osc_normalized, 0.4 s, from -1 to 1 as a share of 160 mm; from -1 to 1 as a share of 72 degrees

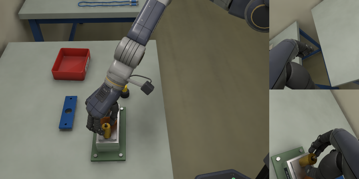R 543 -130 118, -1 0 -100, 86 51 -1, 26, tips 15 26 124, 24 67 125, 6 67 125, -10 40 62, -21 39 56. L 413 303 276, 0 0 -100, -100 0 0, 96, tips 15 12 123, 21 -106 124, 4 -106 125, -13 -107 122, -28 -104 102. Base. Camera 540 358 760, -12 -69 -71, -98 18 -1

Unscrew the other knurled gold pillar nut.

[0.003, -0.007, 0.003, -0.002, -0.004, -0.458, 0.45, 0.001, -0.001, 0.006, 0.000, 0.000, 0.000, 0.000, 0.000, 0.000, 0.000, -0.002, 0.012, -0.003, 0.002, 0.014, 0.000, 0.000, 0.000, 0.000, 0.000, 0.000, -1.00, 0.000, 0.000, 0.000, 0.000, 0.000, 0.000, 0.000, 0.000, 0.000, 0.000, 0.000, 0.000, 0.000, 0.000, 0.000, 0.000, 0.000, 0.000]
